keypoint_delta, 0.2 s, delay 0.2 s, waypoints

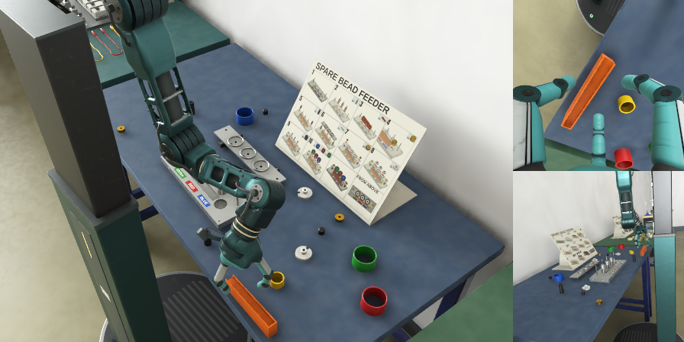R -47 1002 702, 0 100 0, 78 0 62, 74, tips 0 -45 152, 39 23 153, -39 22 153. Base. Camera 1078, -1 69 73, 100 1 0

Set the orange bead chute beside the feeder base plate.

R500542481497499495503501501t500500500i500500500m500500500 B500500500
